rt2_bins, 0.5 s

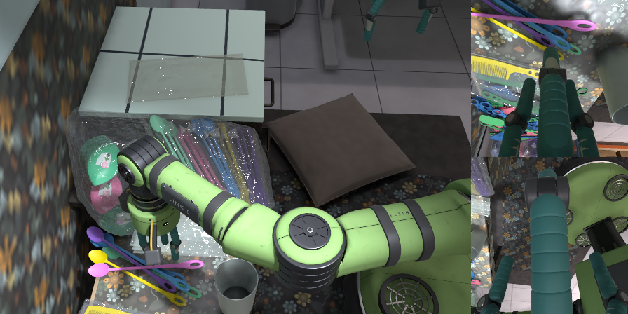R 409 59 396, 0 0 -100, 0 -100 0, 102. L 458 568 120, -13 9 -99, -15 -99 -7, 37. Camera 85 719 888, 46 -41 -79, -67 -74 0

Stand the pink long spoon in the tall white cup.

0 128 128 128 128 128 128 0 131 126 101 117 112 124 190
